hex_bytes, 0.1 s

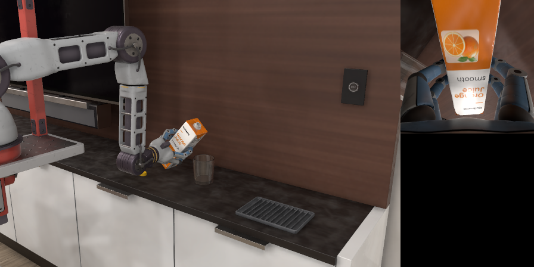R -71 445 1444, 60 0 80, -59 -68 44, 61, tips 18 -37 146, 18 40 146, -18 40 147, -18 -37 146. Base. Camera 572, 0 27 96, 100 0 0

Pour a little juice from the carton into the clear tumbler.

8137FE7FB8017FE80AA21800800800800800800800800800800800800800800800
